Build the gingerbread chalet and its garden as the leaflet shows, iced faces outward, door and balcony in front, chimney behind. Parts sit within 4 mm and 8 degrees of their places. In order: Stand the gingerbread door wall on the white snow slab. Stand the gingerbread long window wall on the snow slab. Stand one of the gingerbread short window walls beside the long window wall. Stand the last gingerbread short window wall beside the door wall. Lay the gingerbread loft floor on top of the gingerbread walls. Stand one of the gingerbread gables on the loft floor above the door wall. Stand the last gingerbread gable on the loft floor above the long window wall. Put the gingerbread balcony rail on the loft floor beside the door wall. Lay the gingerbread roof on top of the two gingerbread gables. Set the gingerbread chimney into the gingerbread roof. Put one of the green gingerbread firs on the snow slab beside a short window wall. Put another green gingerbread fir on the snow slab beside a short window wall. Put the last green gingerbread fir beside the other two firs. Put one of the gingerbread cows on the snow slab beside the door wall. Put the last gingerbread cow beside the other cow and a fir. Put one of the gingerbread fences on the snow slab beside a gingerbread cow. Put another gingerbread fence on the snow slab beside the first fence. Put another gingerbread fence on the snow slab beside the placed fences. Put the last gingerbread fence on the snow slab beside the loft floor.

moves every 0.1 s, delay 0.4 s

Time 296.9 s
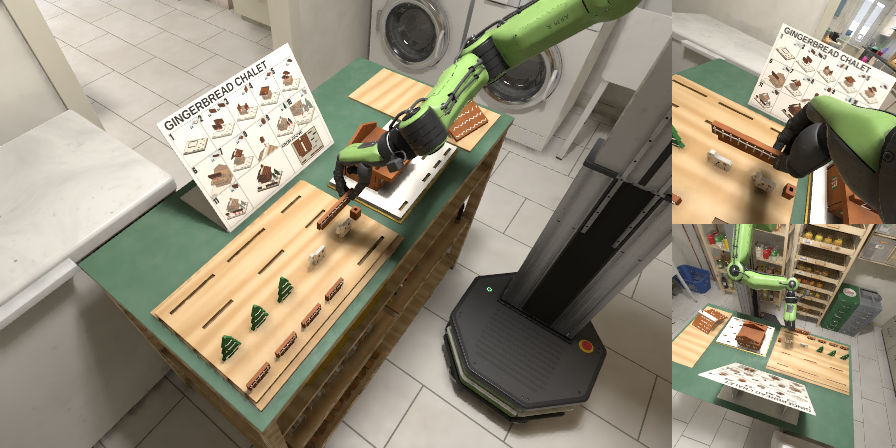C552 R502662404481598489420491559003t515536624i523554625m506554625r490543556e576621458

B458500500
B448500500
B441500501
R501500501 B437500501
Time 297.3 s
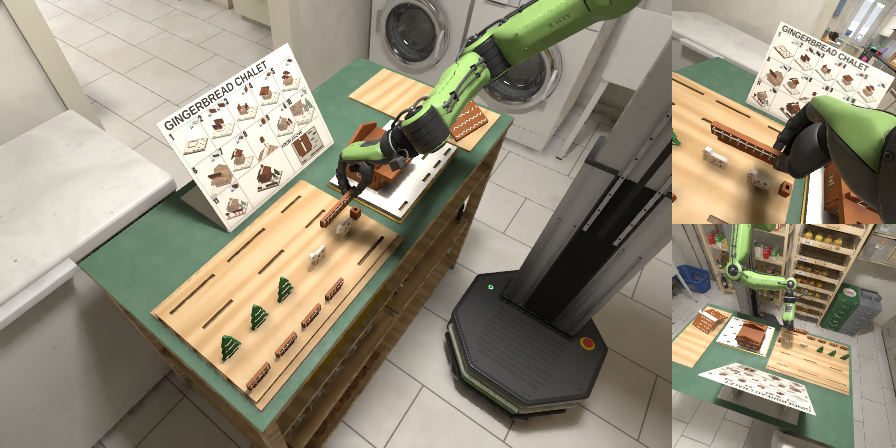C552 R504663407481598489420491559004t515535624i523554625m506554625r490543556e578621461

B435500501
B435500500
B439500500
B445500500
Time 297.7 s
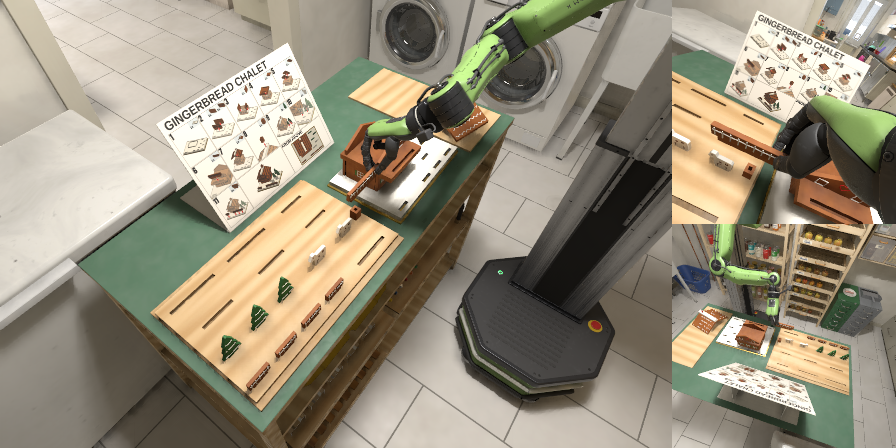C552 R519662426481598489420491559004t515535624i523554625m506554625r490543556e591621477

B453500500
B463500500
B475500500
B488500501
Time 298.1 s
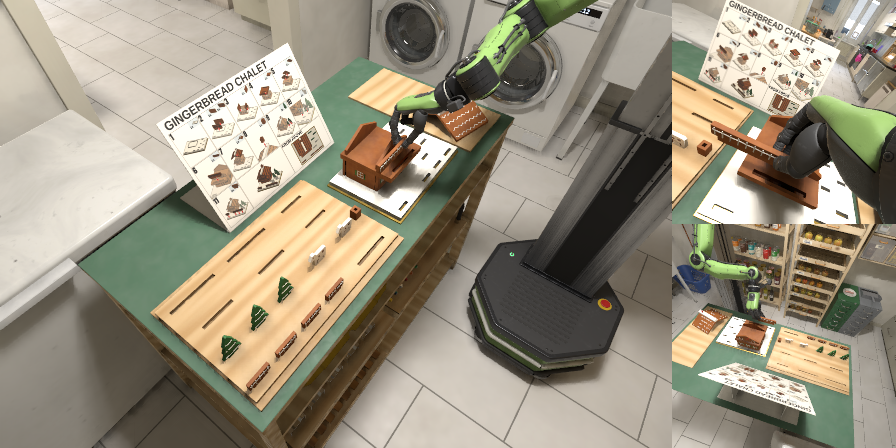C552 R537662447481597489420491559004t515535624i523554625m506554625r490543556e608621499

hold
hold
hold
hold
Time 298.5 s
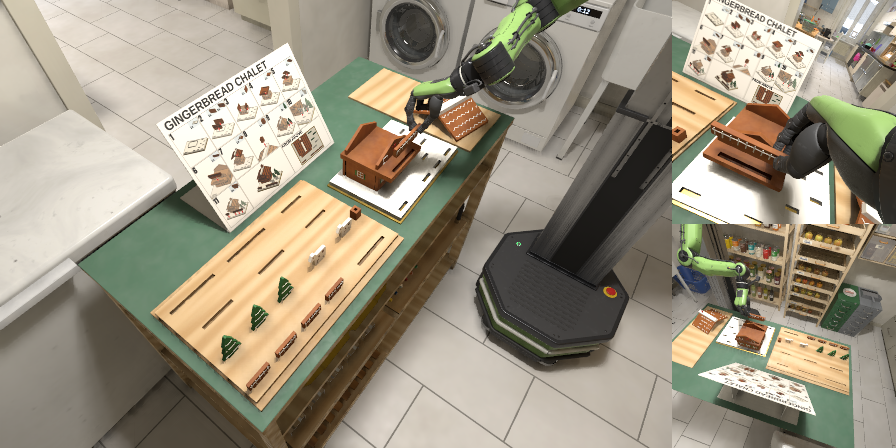C552 R545662458481597489420491559004t515535624i523554625m506554625r490543556e618620512

hold
R501498501
R500498500
R500497500501501500500
